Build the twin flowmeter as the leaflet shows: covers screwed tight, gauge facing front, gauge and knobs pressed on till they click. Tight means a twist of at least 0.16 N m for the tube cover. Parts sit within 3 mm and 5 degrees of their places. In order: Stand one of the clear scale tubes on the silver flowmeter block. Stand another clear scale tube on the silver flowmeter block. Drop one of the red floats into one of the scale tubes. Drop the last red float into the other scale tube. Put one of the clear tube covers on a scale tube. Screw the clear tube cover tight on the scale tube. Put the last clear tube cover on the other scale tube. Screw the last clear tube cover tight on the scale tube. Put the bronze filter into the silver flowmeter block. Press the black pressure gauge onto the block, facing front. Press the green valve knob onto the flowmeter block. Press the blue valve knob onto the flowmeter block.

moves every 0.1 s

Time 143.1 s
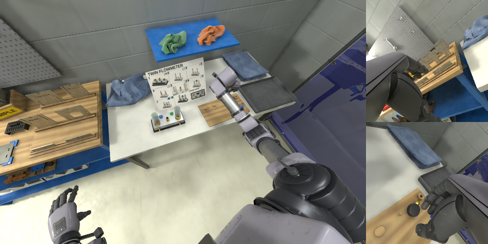C562 R574653386500600499576500565027t515526625i522568625m505568626r489540566l473538560e588629298 L396648235465588533549547426096t515512623i526395624m505394625r484394622l460398603e467644138 E461562

hold
hold
hold
hold
hold
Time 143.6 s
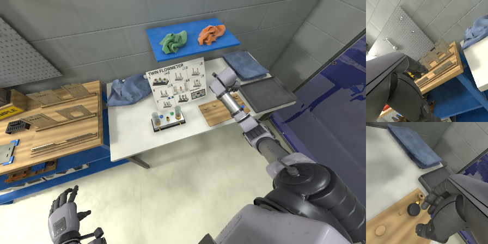C562 R574653386501600500576500565027t515526625i522568625m505568626r489540566l473538560e587629298 L396648235465588533549547426096t515512623i526395624m505394625r484394622l460398603e466644137 E461562

R502500501
R510504502
R520510504501500499500
R531516506501501499500
R538521507501501499500
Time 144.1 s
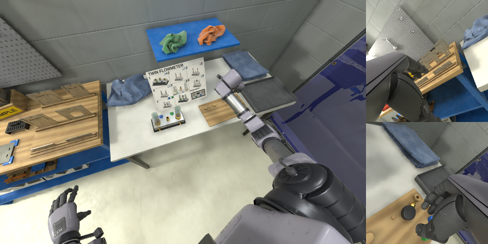C562 R584658388502600500577498564027t515526625i522568625m505568626r489540566l473538560e594627297 L396648235465588533549547426096t515512623i526395624m505394625r484394622l460398603e466644137 E461562

R541521508502501499500
R540520509502501499500
R540520509502501498500
R540520509
R541522508502501499500
